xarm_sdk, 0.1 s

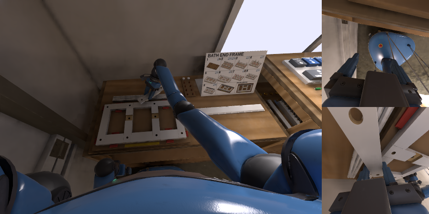R 615 47 887, -29 41 -87, -82 -58 0, 39. L 175 220 744, 0 0 -100, 0 -100 0, 94. Base. Head -4 56. Camera 101 -5 1502, 56 -4 -83, -7 -100 0
right.set_servo_cartesian([614.9, 46.8, 887.0, -180.0, 29.8, -54.6])
right.set_gripper_position(353)
left.set_servo_cartesian([174.6, 219.8, 743.7, 179.9, 0.0, 0.1])
left.set_gripper_position(850)
base.move(0.0, 0.0, 0.0)
head.move(-4.2, 56.0)

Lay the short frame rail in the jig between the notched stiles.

right.set_servo_cartesian([584.2, 75.5, 886.6, -179.6, 30.2, -64.0])
right.set_gripper_position(0)
left.set_servo_cartesian([174.3, 219.9, 743.8, 179.9, -0.1, 0.2])
base.move(-0.1, 0.1, 0.0)
